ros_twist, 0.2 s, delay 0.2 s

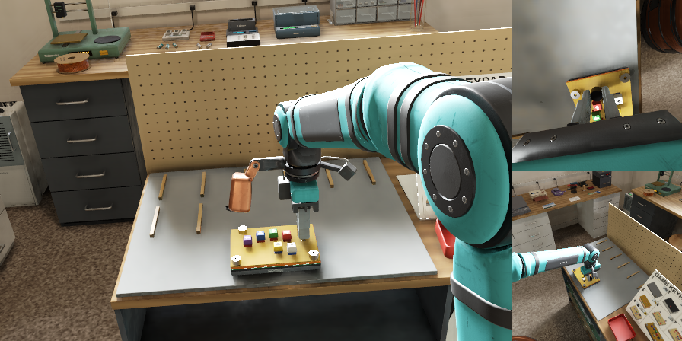R 722 -120 802, 0 1 -100, -92 38 0, 21. Base. Camera -30 287 1412, 81 -34 -49, -42 -91 -6

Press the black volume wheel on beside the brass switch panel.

twist: {linear: {x: 0.000, y: 0.000, z: 0.000}, angular: {x: 0.00, y: 0.00, z: 0.00}}
gripper: {position: 0.011}
cmd_vel: {linear: {x: 0.000, y: 0.000}, angular: {z: 0.00}}
